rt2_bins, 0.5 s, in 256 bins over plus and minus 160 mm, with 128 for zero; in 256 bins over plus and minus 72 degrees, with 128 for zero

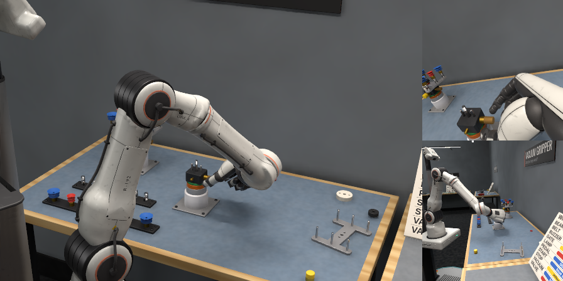R 567 209 107, -26 74 -62, 95 32 0, 19, tips 22 38 176, 21 96 178, 9 61 104, -14 57 94, -30 56 84. Camera -455 -955 917, 60 69 -41, 76 -65 1

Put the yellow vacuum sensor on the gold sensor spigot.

0 137 104 143 128 128 128 209 128 125 128 128 131 128 128 128 128 128 128 128 128 128 128
